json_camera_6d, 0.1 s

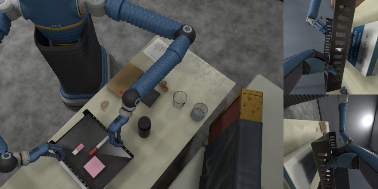R -395 305 1278, 61 50 62, 55 -83 13, 0, tips 15 38 144, 23 52 142, 5 52 142, -11 52 138. L -102 232 1313, 18 86 48, 85 -38 36, 0, tips 16 -40 143, 24 -55 142, 5 -53 141, -10 -52 137. Camera 1486, 0 -38 -93
{"right": {"position": [-0.395, 0.305, 1.278], "rotation": [-0.575, -0.265, 0.774, 0.550, -0.826, 0.125], "gripper": 0.000, "thumb": [0.015, 0.038, 0.144], "index": [0.023, 0.052, 0.142], "middle": [0.005, 0.052, 0.142], "ring": [-0.011, 0.052, 0.138]}, "left": {"position": [-0.102, 0.232, 1.313], "rotation": [-0.487, -0.345, 0.803, 0.855, -0.377, 0.356], "gripper": 0.000, "thumb": [0.016, -0.040, 0.143], "index": [0.024, -0.055, 0.142], "middle": [0.005, -0.053, 0.141], "ring": [-0.010, -0.052, 0.137]}}

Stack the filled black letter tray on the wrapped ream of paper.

{"right": {"position": [-0.399, 0.320, 1.304], "rotation": [-0.573, -0.270, 0.774, 0.562, -0.816, 0.132], "gripper": 0.000, "thumb": [0.018, 0.067, 0.137], "index": [0.020, 0.036, 0.135], "middle": [0.006, 0.042, 0.137], "ring": [-0.010, 0.046, 0.135]}, "left": {"position": [-0.106, 0.247, 1.339], "rotation": [-0.486, -0.341, 0.805, 0.855, -0.377, 0.356], "gripper": 0.000, "thumb": [0.019, -0.071, 0.136], "index": [0.021, -0.038, 0.134], "middle": [0.006, -0.043, 0.136], "ring": [-0.010, -0.048, 0.136]}}
